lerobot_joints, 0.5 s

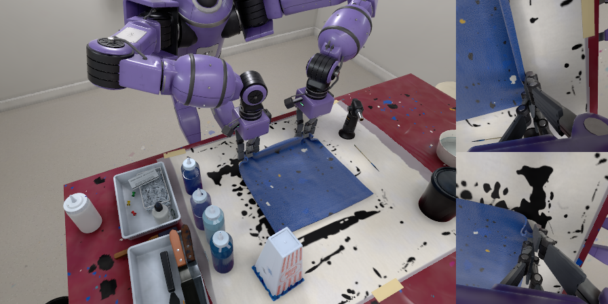R joints 130 60 -97 112 -80 73 168, 527 -39 42, -4 0 -100, -100 1 4, 0. L joints 138 78 -112 117 102 -67 151, 528 174 42, -4 -1 -100, -100 1 4, 0. Torso joints 330. Camera 1089 -334 708, -64 26 -72, 40 92 -3
{"right_j1.pos": 129.8, "right_j2.pos": 59.8, "right_j3.pos": -96.6, "right_j4.pos": 112.2, "right_j5.pos": -80.2, "right_j6.pos": 72.6, "right_j7.pos": 167.8, "right_grip.pos": 0, "left_j1.pos": 137.5, "left_j2.pos": 77.7, "left_j3.pos": -111.9, "left_j4.pos": 116.9, "left_j5.pos": 102.0, "left_j6.pos": -66.8, "left_j7.pos": 150.5, "left_grip.pos": 0, "t1.pos": 329.6}

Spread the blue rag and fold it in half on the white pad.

{"right_j1.pos": 129.3, "right_j2.pos": 59.3, "right_j3.pos": -97.5, "right_j4.pos": 111.9, "right_j5.pos": -79.0, "right_j6.pos": 72.2, "right_j7.pos": 167.3, "right_grip.pos": 0, "left_j1.pos": 137.4, "left_j2.pos": 77.0, "left_j3.pos": -113.5, "left_j4.pos": 116.9, "left_j5.pos": 102.8, "left_j6.pos": -66.2, "left_j7.pos": 150.3, "left_grip.pos": 0, "t1.pos": 331.0}
